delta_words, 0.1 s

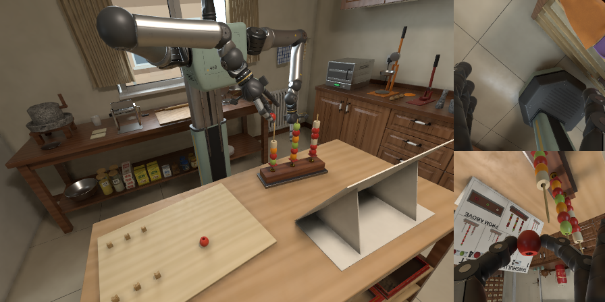R 131 278 709, 53 84 -14, 26 0 97, 23, tips 0 -22 145, 23 88 140, 0 19 146, -23 87 140. L 378 621 1216, 11 99 -13, -45 -7 -89, 126, tips 0 76 145, 23 -74 147, 0 -74 147, -23 -74 147. Base. Camera 1431, -5 50 87, 100 9 0

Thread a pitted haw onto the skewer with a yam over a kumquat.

R right 14 up 4 away 23 tipaway 0 close 15t500504499i500505496m500493498r500500500 L right 0 tipaway 0 B500500500
